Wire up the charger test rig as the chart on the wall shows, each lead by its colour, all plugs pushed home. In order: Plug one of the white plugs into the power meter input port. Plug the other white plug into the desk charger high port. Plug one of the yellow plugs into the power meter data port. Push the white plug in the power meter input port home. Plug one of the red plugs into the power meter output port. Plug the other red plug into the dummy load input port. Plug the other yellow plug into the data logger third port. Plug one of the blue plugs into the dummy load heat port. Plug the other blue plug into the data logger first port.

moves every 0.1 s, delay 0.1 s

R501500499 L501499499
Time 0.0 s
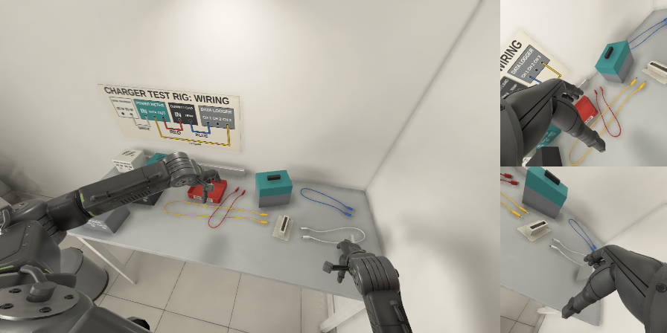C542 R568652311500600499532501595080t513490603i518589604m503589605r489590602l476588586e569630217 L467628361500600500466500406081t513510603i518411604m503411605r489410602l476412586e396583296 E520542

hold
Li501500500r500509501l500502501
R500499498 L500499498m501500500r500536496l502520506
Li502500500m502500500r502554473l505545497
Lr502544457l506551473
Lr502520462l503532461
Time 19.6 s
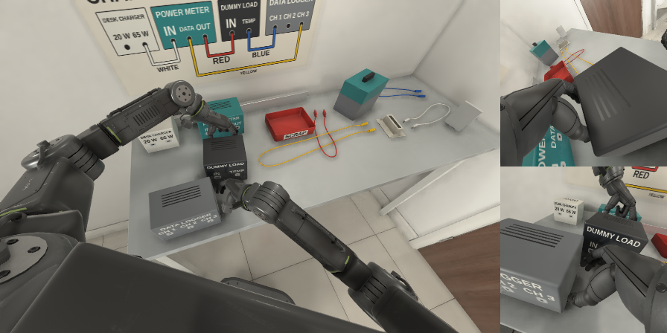C555 R480633313449585487476500597052t513507605i520572605m505572605r492533555l482533549e567620254 L477624364503599487403500476058t510494604i518422605m505424605r492466553l482467548e409580306 E514554

hold
R507490498e511494508 L499499501500501500500
R516478497e521487514 L498499507500502500500r500500501l500500501
R525468497e527485515 L498501510499502500500
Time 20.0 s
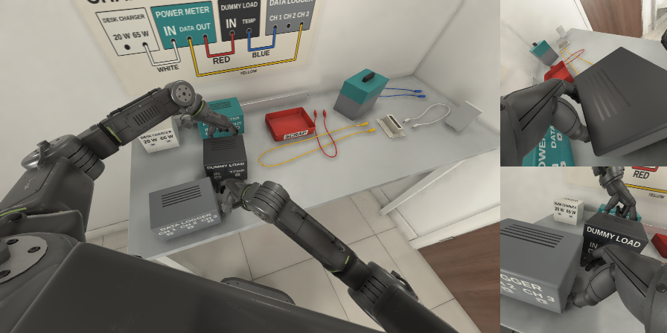C555 R480632313449585487476500597053t513507605i520572605m505572605r492533555l482533550e567620255 L477624364503599487403500476058t510494604i518422605m505424605r492466553l482467548e409580307 E514554

R529466498e529483515 L498504510498501499500t501502500
R527466499e531478519 L499510507496500499500t500502500i500499500m500499500r500500501l500500501
R522465500e532470525 L499515504494500499500i500499500r500500501
R517468499e530467526 L500517501494500499500
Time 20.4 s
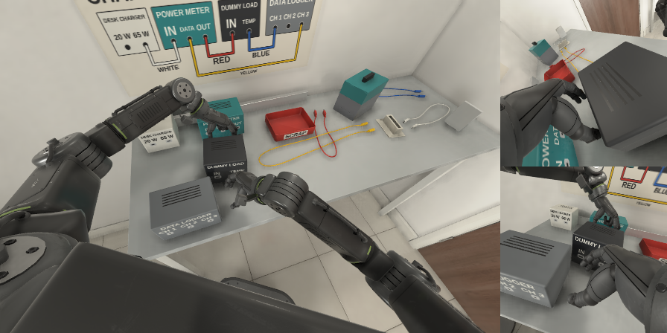C555 R488621313449585488476499597053t513507605i520572605m505572605r492533555l482533550e577614260 L476625368504599484403500477060t513497604i520424606m505424605r492466554l482467549e412580309 E514554

R514472499e526469523 L500516499494499499500
R511480498e520475517 L501512499495499499500
R508485498e515480512 L501508499
R505491498e510487507
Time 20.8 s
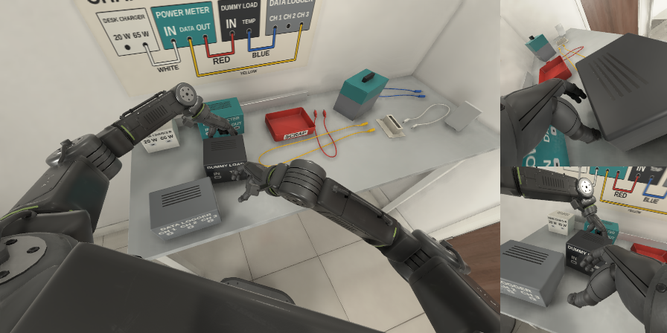C555 R493612313449585488476499597053t513507605i520572605m505572605r492533555l482533550e586604268 L476631368505597477403500477061t513497604i520423606m505424605r492466555l482467550e416583310 E514554

Re505493504 L500501499499500500500
hold
hold
hold
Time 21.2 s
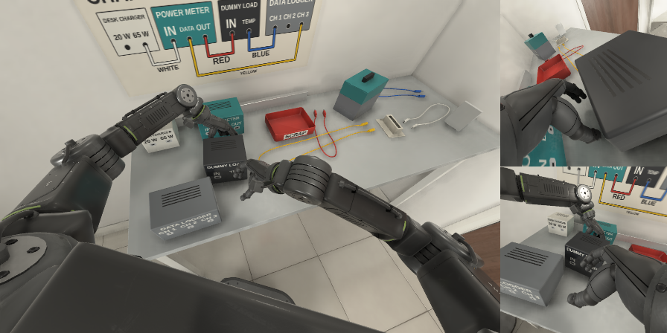C555 R495610313449585488476500597053t513507605i520572605m505572605r492533555l482533550e588601270 L476632368506597475403500477061t513497604i520423606m505424605r492466555l482467550e417583310 E514554

L501499497
L502500494
L502500491
L503499488501501500500
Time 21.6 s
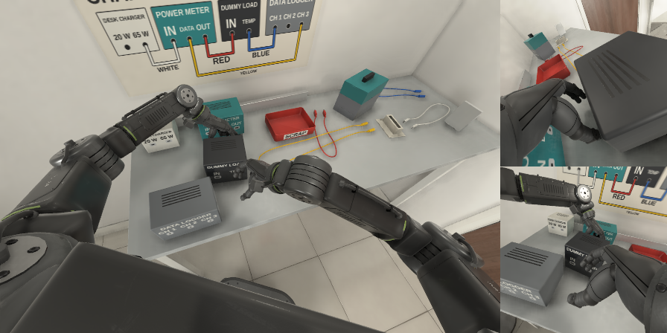C555 R495610313449585487476500597053t513507605i520572605m505572605r492533555l482533550e588601270 L476632367505597475403499477061t513497604i520423606m505424605r492466555l482467550e416583310 E514554

L503498487
L503498487
L503499487500501500500
L503499486t502501500
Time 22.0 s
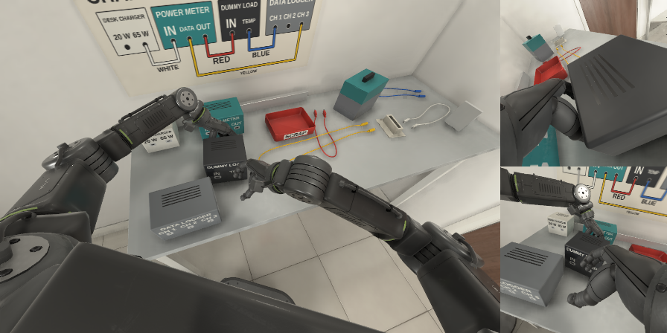C555 R495610313449585487476500597053t513507605i520572605m505572605r492533555l482533550e588601269 L477632364505597476403500477061t510497604i517423605m505424605r492466555l482467550e414583308 E514554

R501499497 L503499486499502500500i504501500
L503499487t506502501i505501500
Lt507502501i506502500
Lt508502500i506502500
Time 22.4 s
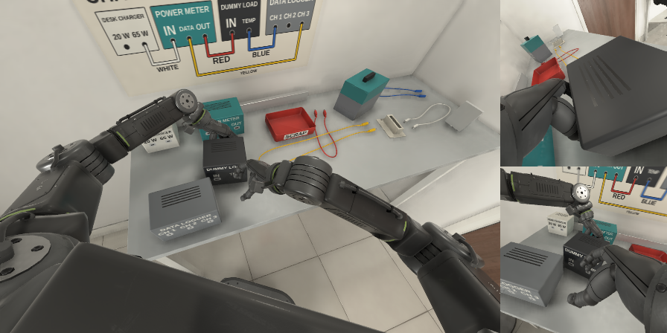C555 R495610312449585487476500597053t513507605i520572605m505572605r492533555l482533550e588601269 L477632361505597476402500478061t508497604i516422605m505423605r492466555l482467550e412583306 E514554

Lt509502500i506503500
Lt509503500
Lt509503500i505503500
Lt509503500
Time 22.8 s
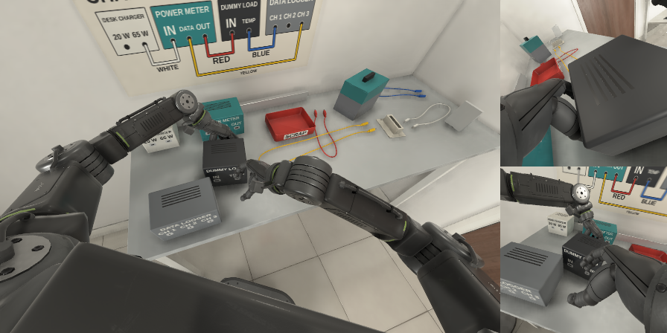C555 R495610312449585487476500597053t513507605i520572605m505572605r492533555l482533550e588601269 L477632360505597476402500478061t510497604i519423605m505423605r492466555l482467550e412584306 E514554

R503499498i500499500 L501499496t504497500i502504500m500502500
R507499499e508492501 L501500498t502491500i500506501m500505500r500500499l501500499
R518497502501500499500t500503500i500498500m500499500e517487499 L501500503t502478499i500512501m500510499r500500498l501500498
R531496506501500497500t500508500i500496500m500496500r500501499l501500499e526483495 L500499509t503464493i499520499m500517497
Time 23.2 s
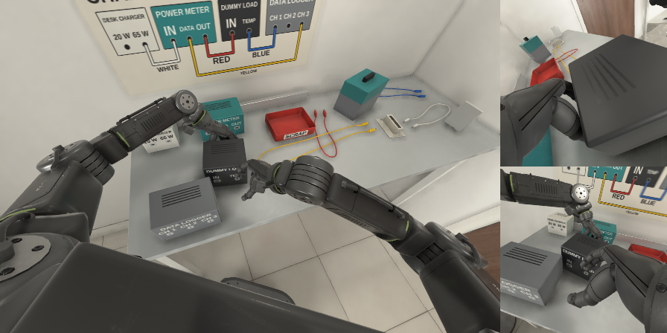C555 R496610313449585488476500597052t513507605i520572605m505572605r492533555l482533550e589601269 L477632361505597475402500479055t511494604i519425605m505427605r492466555l482467549e412584307 E514554

R544494510501500496500t500501500i500499500m500499500r499500500l501500500e532480489 L499492512t505459486i499525496m500521495r500500498l500500498
R553494514501500495500t500508499i500495500m500495499r500500499e536478485 L499480512t500510501i501499500m501499501r500500502l500500502
R558493515501500495500t500499500i500499500m500499500r500500501e538475481 L500465509t498523506i501492502m500494503r500500502l500500502e500478510
R561493515501500495500 L500452506i501490502e495469511
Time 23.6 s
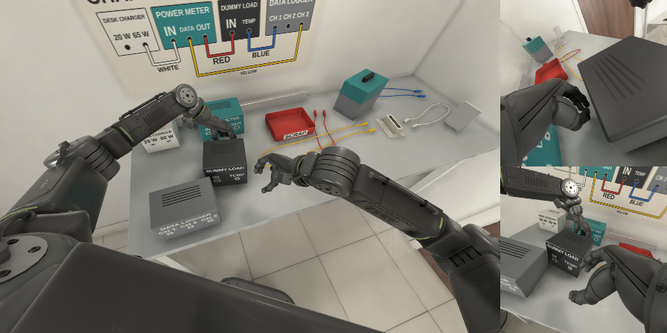C555 R510608317453587489476500597042t513513604i520568605m505568605r492534555l482533549e599594267 L477629365505597475402500479015t514469601i519441605m505440603r492466554l482467549e414583309 E514554

R562493513501499495500t500498500i501500500m500499500 L500446503t499508501i500499500m500500501r500500501l500500501e492463510
R562494513501499494500i500499500m500499500 L500446500i500502500e492463508
R563496513501500494500t500502500i500499500 L501455492t500494500i500505500m500505500e489468503
R564497514502500494500t500509499i500495500m500496500r500500499 L501468481t500495500i500505500m500505500
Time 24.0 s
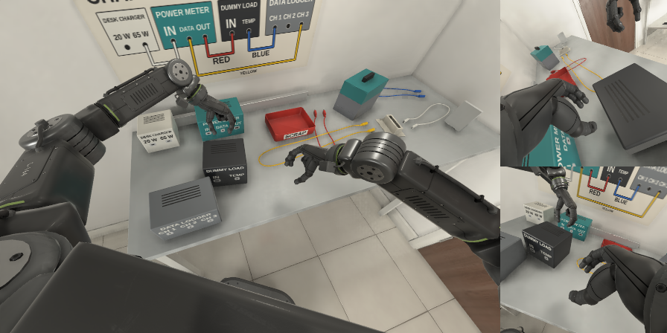C555 R531606322458590489475500597043t513512604i520567605m505567605r492534556l483533550e611586259 L477611366505597476402500479034t513484604i520437606m505437605r492466555l482467550e411572312 E514554

R565497514502500494500t500501500i500499500m500500501r499500500 L501482477t500494499i500503499m500502499
R563495514502499494500t501510499i500495500m500495500r500500499 L501491483t501484496i499508498m500507498r500500498l500500498
R561494514501500494500t500499500i500499500m500498500r500500501 Lt500498500i500502500m500502500r499500500l500500499
R561494513501500494500t500504500i500498500m500497499r501500500 L500499497t501493498i500505499m500505499r500500499l500500499
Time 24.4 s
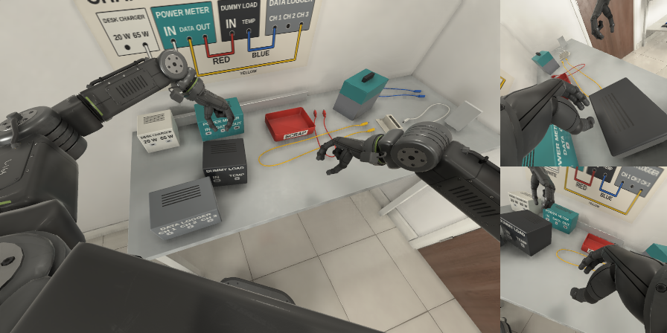C555 R553605328464593491475500597032t513519604i520563605m505564605r492534555l482533550e619579250 L477605361505597476402499479016t513472603i519445604m505444604r492466555l482467549e406566311 E514554

R562495513501500494500t500508499i500495499m500495499r500500498l500500498 Lt500508502i501497501m500498501r500500501l500500501
R563494514501500494500t500501500i500499500m500499500r499500500l500499500
R563494515501499494500t500505499i500496500m500496500r499500499 Lm500497501
R563494514502500494500t499495501i500501501m500500501r500500501l500500501
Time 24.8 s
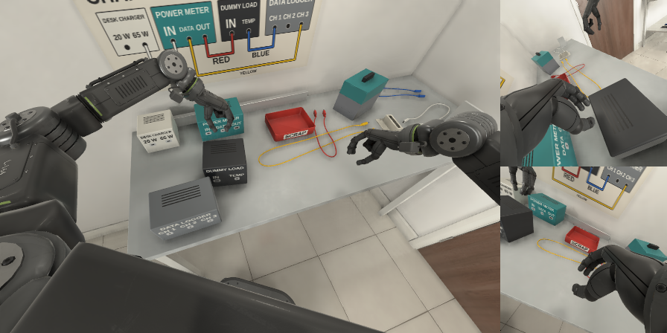C555 R574604333471595492474500597025t513522604i520560605m505561605r491534555l482533549e622574245 L477605360505597475402500479022t513478604i520443605m505443605r492466555l482467550e406566310 E514554

R563494513502500494500t500499500l500500501
R562494512502500494500t500497501i500499500m500500501
R560494512501500494500t500501500m500499500
R554495512501500495500t500506499i500496499m500496499r500500499l500500499
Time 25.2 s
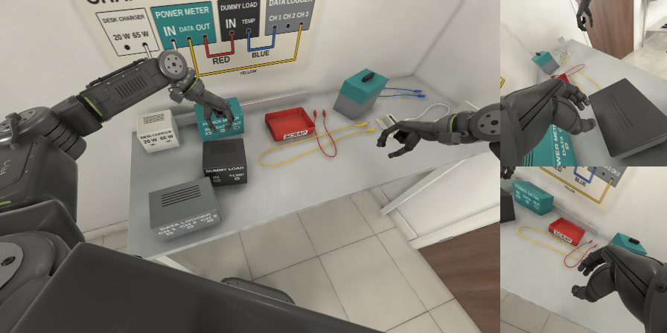C555 R596602338477597494474500597027t513520604i520560605m505560606r492534555l482533550e623571245 L477605360505597475402500479024t513479604i520442605m505442605r492466555l482467550e406566310 E514554

R544496511501500496500t500501500i500499500m500498499r500501500l501500500
R531498508501500497500t500499500m500499500r500500501
R518499504501500497500t500497501r500500501l500500501
hold
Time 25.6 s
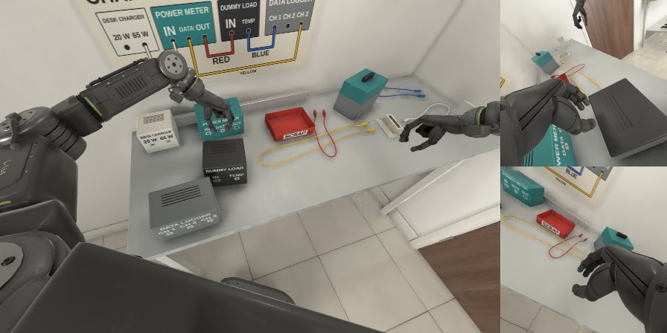C555 R610601341480598494474500596023t513522604i520558605m505558605r492534556l483533550e622570248 L477605360505597475402500479024t513479604i520442605m505442605r492466555l482467550e406566310 E514554

hold
hold
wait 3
R498499499 L499500500
hold
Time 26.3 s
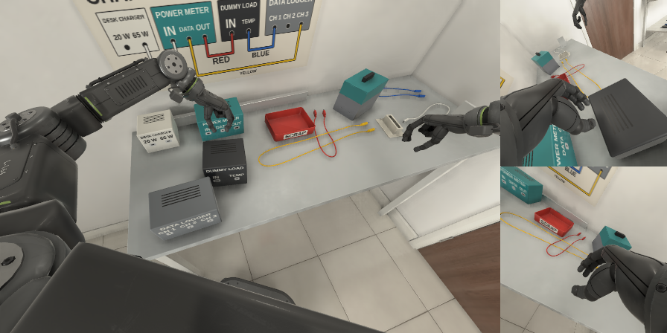C555 R612601342482598495474500596024t513521605i520558605m505558605r492534556l482533550e622570248 L477605360505597475402500479024t513479604i520442605m505442605r492466555l482467550e406566310 E514554

hold
L499499500
hold
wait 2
B501498501
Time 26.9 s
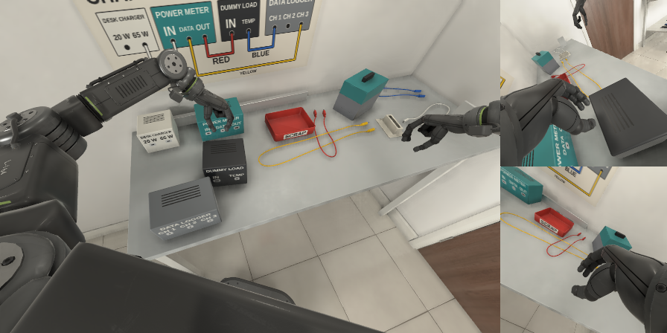C555 R611601342482598495474500596024t513521605i520558605m505558605r492534556l482533550e622570248 L477605361505597475402500479024t513479604i520442605m505442605r492466555l482467550e406566310 E514554

B503493503
B506485507
B510476511
B514468515
